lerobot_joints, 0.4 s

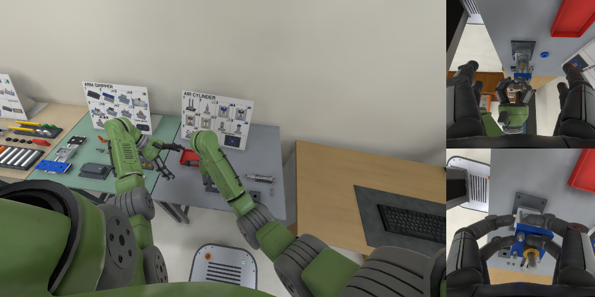R joints -42 19 17 79 115 154 143, 431 123 148, 0 -1 -100, 97 25 0, 15, tips 18 -16 131, 18 15 131, -18 16 131, -18 -15 130. L joints 34 -12 79 32 142 165 -96, 449 281 201, 0 -65 -76, 100 0 0, 126, tips 18 74 147, 18 -74 147, -18 -74 147, -18 74 147. Torso joints 814. Base. Camera 106 13 831, 58 8 -81, 14 -99 0
{"right_j1.pos": -42.5, "right_j2.pos": 18.9, "right_j3.pos": 16.6, "right_j4.pos": 79.4, "right_j5.pos": 114.7, "right_j6.pos": 154.0, "right_j7.pos": 142.6, "right_grip.pos": 12, "right_thumb_x.pos": 18.4, "right_thumb_y.pos": -15.6, "right_thumb_z.pos": 130.6, "right_index_x.pos": 18.4, "right_index_y.pos": 15.3, "right_index_z.pos": 130.7, "right_middle_x.pos": -18.4, "right_middle_y.pos": 15.9, "right_middle_z.pos": 130.6, "right_ring_x.pos": -18.4, "right_ring_y.pos": -15.2, "right_ring_z.pos": 130.4, "left_j1.pos": 33.5, "left_j2.pos": -11.9, "left_j3.pos": 78.6, "left_j4.pos": 32.5, "left_j5.pos": 142.2, "left_j6.pos": 165.1, "left_j7.pos": -96.4, "left_grip.pos": 100, "left_thumb_x.pos": 18.4, "left_thumb_y.pos": 74.0, "left_thumb_z.pos": 146.6, "left_index_x.pos": 18.4, "left_index_y.pos": -74.1, "left_index_z.pos": 146.5, "left_middle_x.pos": -18.4, "left_middle_y.pos": -74.1, "left_middle_z.pos": 146.5, "left_ring_x.pos": -18.4, "left_ring_y.pos": 74.1, "left_ring_z.pos": 146.5, "t1.pos": 814.0, "forward.pos": 0.0, "left.pos": 0.0, "turn_left.pos": 0.0}

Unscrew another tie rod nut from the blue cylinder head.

{"right_j1.pos": -42.5, "right_j2.pos": 18.9, "right_j3.pos": 16.5, "right_j4.pos": 79.4, "right_j5.pos": 114.8, "right_j6.pos": 153.8, "right_j7.pos": 142.5, "right_grip.pos": 4, "right_thumb_x.pos": 18.4, "right_thumb_y.pos": -10.5, "right_thumb_z.pos": 130.6, "right_index_x.pos": 18.4, "right_index_y.pos": 10.3, "right_index_z.pos": 130.6, "right_middle_x.pos": -18.4, "right_middle_y.pos": 10.9, "right_middle_z.pos": 130.6, "right_ring_x.pos": -18.4, "right_ring_y.pos": -10.2, "right_ring_z.pos": 130.4, "left_j1.pos": 33.5, "left_j2.pos": -11.8, "left_j3.pos": 78.6, "left_j4.pos": 32.4, "left_j5.pos": 142.2, "left_j6.pos": 165.1, "left_j7.pos": -96.4, "left_grip.pos": 100, "left_thumb_x.pos": 18.4, "left_thumb_y.pos": 74.0, "left_thumb_z.pos": 146.6, "left_index_x.pos": 18.4, "left_index_y.pos": -74.1, "left_index_z.pos": 146.5, "left_middle_x.pos": -18.4, "left_middle_y.pos": -74.1, "left_middle_z.pos": 146.5, "left_ring_x.pos": -18.4, "left_ring_y.pos": 74.1, "left_ring_z.pos": 146.5, "t1.pos": 814.0, "forward.pos": 0.0, "left.pos": 0.0, "turn_left.pos": 0.0}
